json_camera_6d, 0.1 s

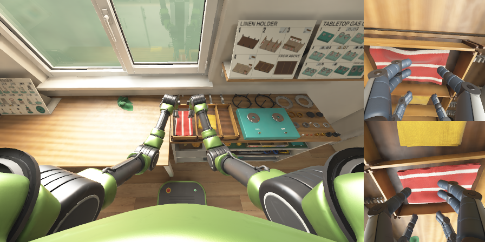R 64 -64 951, -14 52 84, 1 85 -53, 53, tips 0 -35 146, 12 35 146, -12 35 147. L -37 -64 953, 14 52 84, 3 -85 52, 52, tips 0 35 146, 12 -34 147, -12 -34 147. Base. Head 0 58. Camera 1651, 0 -53 -85
{"right": {"position": [0.064, -0.064, 0.951], "rotation": [0.989, 0.067, 0.128, 0.010, 0.850, -0.527], "gripper": 0.053, "thumb": [0.000, -0.035, 0.146], "index": [0.012, 0.035, 0.146], "middle": [-0.012, 0.035, 0.147]}, "left": {"position": [-0.037, -0.064, 0.953], "rotation": [-0.990, 0.052, 0.133, 0.026, -0.852, 0.523], "gripper": 0.052, "thumb": [0.000, 0.035, 0.146], "index": [0.012, -0.034, 0.147], "middle": [-0.012, -0.034, 0.147]}, "base": [0.000, 0.000, 0.000], "head": [-0.001, 1.013]}

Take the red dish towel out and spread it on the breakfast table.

{"right": {"position": [0.066, -0.068, 0.987], "rotation": [0.990, 0.066, 0.128, 0.010, 0.852, -0.523], "gripper": 0.053, "thumb": [0.000, -0.036, 0.146], "index": [0.012, 0.035, 0.146], "middle": [-0.012, 0.035, 0.147]}, "left": {"position": [-0.033, -0.069, 0.987], "rotation": [-0.990, 0.052, 0.133, 0.026, -0.851, 0.524], "gripper": 0.053, "thumb": [0.000, 0.036, 0.146], "index": [0.012, -0.034, 0.147], "middle": [-0.012, -0.035, 0.147]}, "base": [0.000, 0.000, 0.000], "head": [-0.001, 1.013]}
